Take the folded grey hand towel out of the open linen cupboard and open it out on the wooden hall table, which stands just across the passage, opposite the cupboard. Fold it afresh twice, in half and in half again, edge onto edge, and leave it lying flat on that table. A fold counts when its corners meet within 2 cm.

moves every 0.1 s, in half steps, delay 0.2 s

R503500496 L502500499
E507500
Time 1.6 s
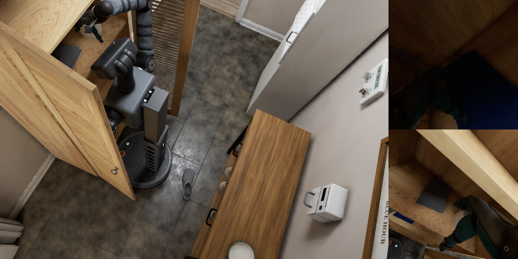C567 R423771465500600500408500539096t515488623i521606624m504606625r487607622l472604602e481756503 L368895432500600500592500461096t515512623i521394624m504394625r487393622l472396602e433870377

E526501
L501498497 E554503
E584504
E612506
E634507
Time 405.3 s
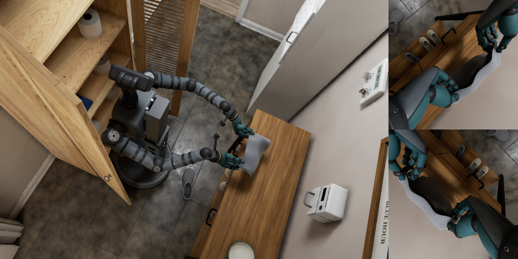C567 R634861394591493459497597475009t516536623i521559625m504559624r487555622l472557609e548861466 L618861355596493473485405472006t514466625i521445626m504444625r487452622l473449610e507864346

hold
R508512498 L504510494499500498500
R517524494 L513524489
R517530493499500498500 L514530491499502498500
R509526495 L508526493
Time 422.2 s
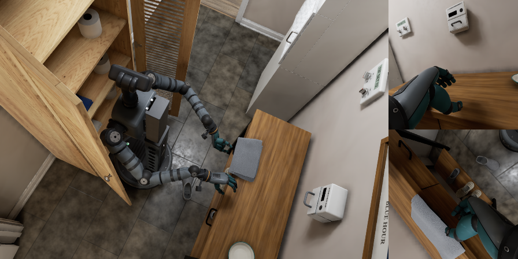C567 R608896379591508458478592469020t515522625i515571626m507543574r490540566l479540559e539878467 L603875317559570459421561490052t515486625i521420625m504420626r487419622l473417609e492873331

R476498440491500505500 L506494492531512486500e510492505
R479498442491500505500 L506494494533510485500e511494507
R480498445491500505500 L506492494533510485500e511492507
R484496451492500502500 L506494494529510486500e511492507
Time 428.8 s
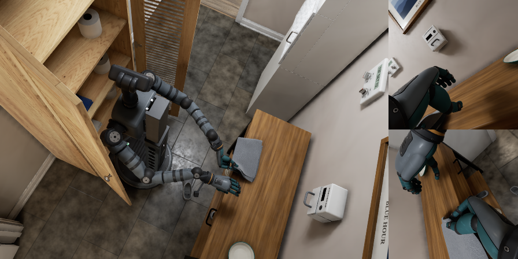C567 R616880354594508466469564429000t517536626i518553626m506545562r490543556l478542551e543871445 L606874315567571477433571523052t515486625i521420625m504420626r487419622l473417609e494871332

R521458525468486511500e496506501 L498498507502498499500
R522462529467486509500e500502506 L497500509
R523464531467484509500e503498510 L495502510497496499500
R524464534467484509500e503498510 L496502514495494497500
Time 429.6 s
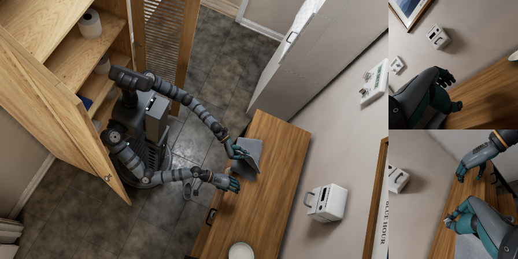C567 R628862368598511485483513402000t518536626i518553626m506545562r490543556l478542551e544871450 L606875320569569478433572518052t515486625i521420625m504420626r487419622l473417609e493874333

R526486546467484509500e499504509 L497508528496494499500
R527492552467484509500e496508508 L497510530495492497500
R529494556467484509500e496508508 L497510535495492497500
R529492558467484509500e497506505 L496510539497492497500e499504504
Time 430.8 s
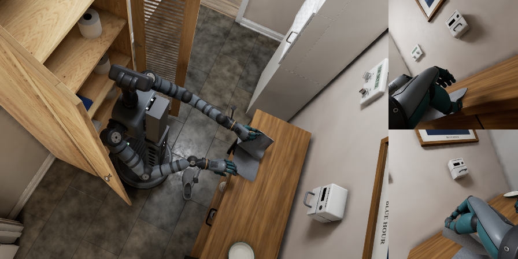C567 R644858396596527503516450415000t521535626i518552626m506545562r490543556l478542551e543874454 L607885347576563484436577498052t515486625i521420625m504420626r487419622l473417609e491882341

L501522535
L497506511500498500500
R496498499500500500500
hold
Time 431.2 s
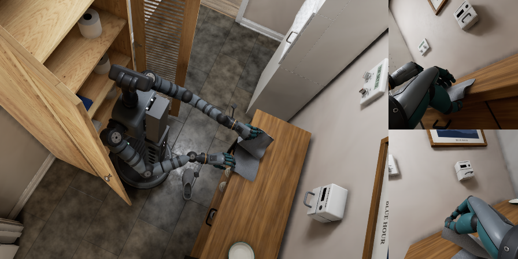C567 R645857398596529503519446418000t521535626i518552626m506545562r490543556l478542551e543873454 L608890355578561485437578494052t515486625i521420625m504420626r487419622l473417609e492883343

hold
hold
L497498497
R496498499
hold
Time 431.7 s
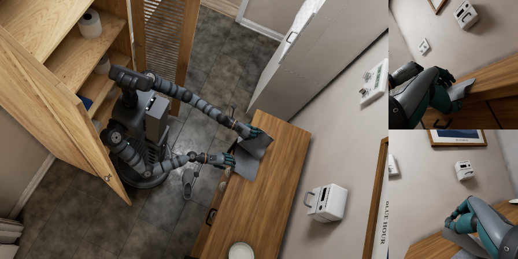C567 R645857398596529503519446418000t521535626i518552626m506545562r490543556l478542551e543873454 L608890355577562486437578494052t515486625i521420625m504420626r487419622l473417609e492883343

L497498499
hold
R497500499
L498502501
L499516504497496497500e501502504
L501528508494492496500e501504508
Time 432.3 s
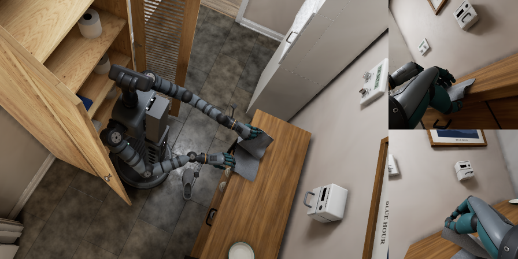C567 R645858397596529503519446418000t521535626i518552626m506545562r490543556l478542551e543874454 L608889354577562486437578494052t515486625i521420625m504420626r487419622l473417609e492883343

L506530506494494496500e504506518
L514524504498498494500e514504529
L523514494500500494500e521496531
L527508491498500494500t500499500i500501500m500501500r500501500l500501500e528484527
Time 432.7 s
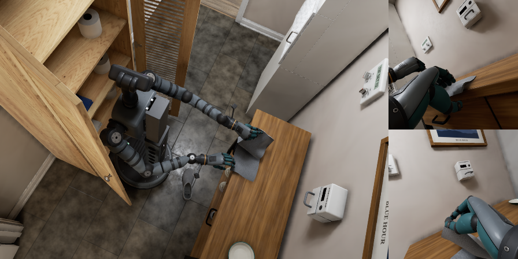C567 R645858397596529503519446418000t521535626i518552626m506545562r490543556l478542551e543874454 L610896356580558487440580489052t515486625i521420625m504420626r487419622l473417609e493884346

L524508490499500496500e530478520
L517510493t500497500i500503500m500503500r500503500l500504500e526478515
L507512496t500496500i500502500m500502500r500506500l500506500
L500510500t501491499i500504500m500503499r500506500l500506500
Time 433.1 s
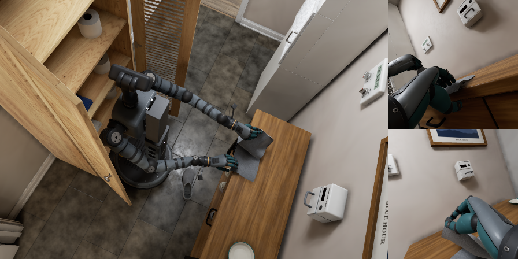C567 R645858397596529503519446418000t521535626i518552626m506545562r490543556l478542551e543874454 L615898354582556486442581488050t515486625i521421625m504420626r487420622l473418609e498881351

L494506502t500496500i500504500m500504500r500503500l500503500
L490500503t500497500i500503500m500503500r500506500l500504500
L487498504i500503500r500503500l500502500
L485498507t500496500i500506500m500506500r500506500l500504500
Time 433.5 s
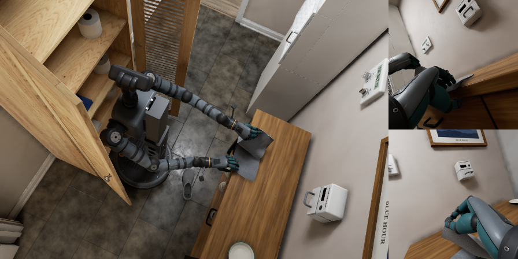C567 R645858397596529503519446418000t521535626i518552626m506545562r490543556l478542551e543874454 L616899354582555486443581489041t515479624i521424626m504422626r487423622l473424609e499880351

L489496504r500506499l500503500
L494496502t500496500i500506500m500506500l500505500
L498496501t500496500i500506500m500507499r500506500
L498496501t500496500i500507500m500507499r500505500l500505500
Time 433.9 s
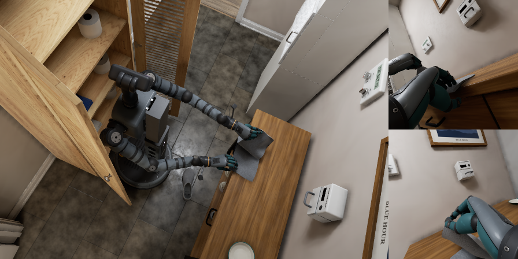C567 R645858397596529503519446418000t521535626i518552626m506545562r490543556l478542551e543874454 L615898355582556486443581489034t515476624i521429626m504426626r487428622l473428609e498882351

L498494501t500496500i500507499m500507499r500505500l500504500
L498494501t500496500i500507499m500506499r500506500l500505500
L498494501t500496500m500506500r500506500l500504500
L498494501t500496500i500506500m500506500r500506500l500504500
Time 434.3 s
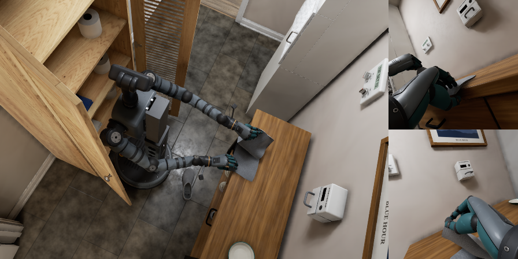C567 R645858397596529503519446418000t521535626i518552626m506545562r490543556l478542551e543874454 L616897355582556486443581489023t515472624i521436626m504433626r487433622l473434609e498881351

L498492501t500496500i500505500m500506500r500507499l500504500
L500492500t500495500i500506500m500506499r500507499l500504500
L500492500t500495500i500507499m500507499r501507499l500504500
L498492501t500495500i499507500m500506500r501507499l500505500e506488494
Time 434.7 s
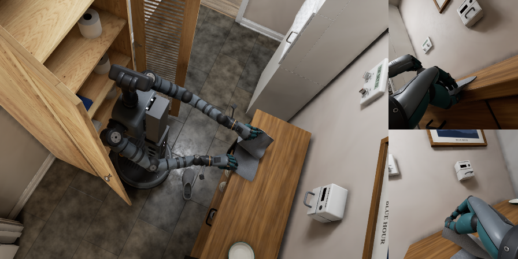C567 R645858397596529503519446418000t521535626i518552626m506545562r490543556l478542551e543874454 L617896355582556486443581489014t515468625i522440626m504439626r487439622l473439609e499880351

Lt500493499i499507499m500506499r501507499e508488491
L497496499t500492499i499508499m500506500r500507499l500505500
L496496499t500490499i500509498m500506499r500504499l500505500
L496496499m500506499r500501499l500505500
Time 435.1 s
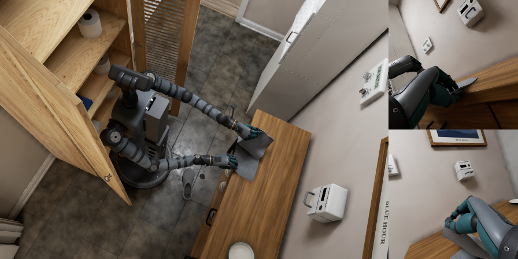C567 R645858397596529503519446418000t521535626i518552626m506545562r490543556l478542551e543874454 L617895355582556486443581489010t514468626i521444627m504443626r487442622l473444609e500879350

Lt501494499i500505499m500508499l500505500
Lt501494498
Lt501489497i499506498m501503498l501502499
Lt502482496i499509497m501504497r500501500l501503499
